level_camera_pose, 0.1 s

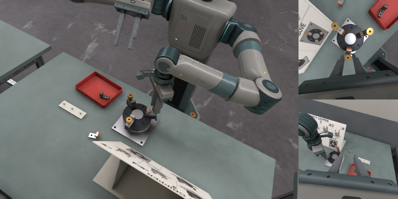R -44 449 624, -20 69 -69, -96 1 28, 44. L 108 656 492, 0 100 0, -31 0 95, 33. Base. Camera 805, 10 77 63, 99 -12 0
R489612406480569431404501528044 L527664373500600500469500595033 B500500500

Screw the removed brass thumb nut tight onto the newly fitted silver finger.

L527664373500600500436500577033
